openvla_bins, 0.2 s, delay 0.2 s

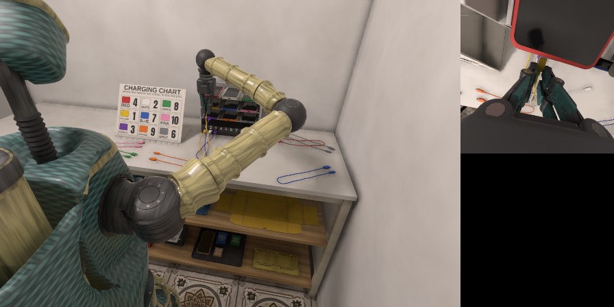R -112 -221 1202, -2 83 56, 98 12 -14, 11. Base. Camera 1392, 3 -84 -54

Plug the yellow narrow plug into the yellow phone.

128 126 131 128 128 128 4 128 128 128
